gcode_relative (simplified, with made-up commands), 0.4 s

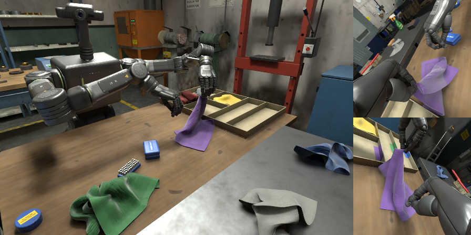R 508 137 921, 12 12 -99, 68 72 17, 0, tips 11 56 120, 21 46 124, 4 62 125, -12 47 120, -27 53 109. L 532 316 965, 11 -13 -99, -67 72 -17, 0, tips 15 -45 122, 17 -60 127, 3 -53 125, -12 -49 122, -28 -51 109. Base. Camera 1093 -429 1272, -64 65 -42, 72 70 -2

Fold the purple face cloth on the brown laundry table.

T1 G91 G1 X-0.2 Y-3.9 Z7.4 A0.4 B-0.4 C1.0 S0.0
T2 G91 G1 X-3.0 Y-0.7 Z1.3 A0.1 B-0.1 C-0.7 S0.0
